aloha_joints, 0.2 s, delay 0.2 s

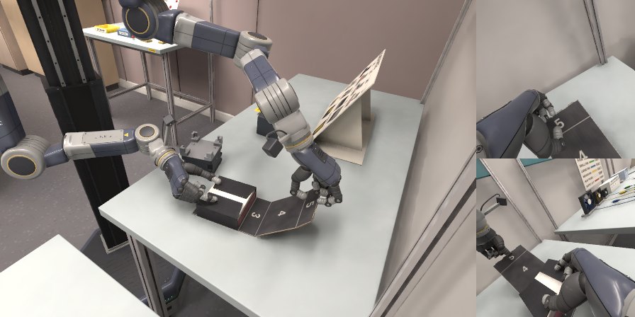R joints -50 15 -19 75 -66 -58 154, 449 190 52, 59 71 -39, 77 -63 3, 35, tips 16 12 125, 15 81 125, 6 44 74, -10 40 66, -21 39 60. L joints 42 76 -88 67 45 -68 63, 648 321 99, -2 -2 -100, -85 -52 2, 11, tips 17 -27 106, 18 -63 105, 6 -44 74, -10 -40 66, -21 -39 60. Torso joints 612. Base. Camera 904 -73 527, -65 48 -58, 58 82 3
[0.738, 1.332, -1.528, 1.172, 0.786, -1.192, 1.105, 0.12, 0.017, -0.027, 0.106, 0.018, -0.063, 0.105, 0.006, -0.044, 0.074, -0.010, -0.040, 0.066, -0.021, -0.039, 0.060, -0.867, 0.265, -0.333, 1.311, -1.145, -1.020, 2.692, 0.36, 0.016, 0.012, 0.125, 0.015, 0.081, 0.125, 0.006, 0.044, 0.074, -0.010, 0.040, 0.066, -0.021, 0.039, 0.060, 0.612, 0.000, 0.000, 0.000]

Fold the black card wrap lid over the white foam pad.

[0.769, 1.355, -1.540, 1.277, 0.776, -1.243, 1.165, 0.11, 0.017, -0.026, 0.106, 0.017, -0.062, 0.106, 0.006, -0.044, 0.075, -0.010, -0.040, 0.066, -0.021, -0.039, 0.060, -0.868, 0.273, -0.333, 1.281, -1.148, -1.024, 2.695, 0.34, 0.005, 0.014, 0.124, 0.014, 0.081, 0.125, 0.006, 0.044, 0.074, -0.010, 0.040, 0.066, -0.021, 0.039, 0.059, 0.611, 0.000, 0.000, 0.000]
